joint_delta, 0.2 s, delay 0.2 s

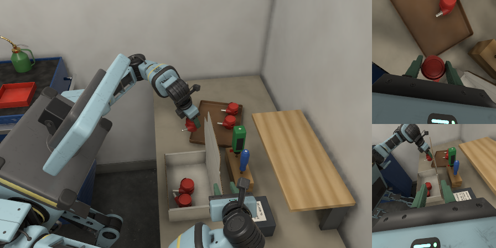R joints 121 12 -39 46 114 -98 -60, 631 -50 1068, -24 88 -42, 97 26 0, 35. L joints 137 73 -90 122 78 -99 90, 479 404 896, 25 24 -94, 69 -72 0, 55. Torso joints 281. Base. Camera 621 -578 1788, -13 73 -68, 99 16 -2

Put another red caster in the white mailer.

R499500500500500500500500 L497339485506515529557485 B500500500
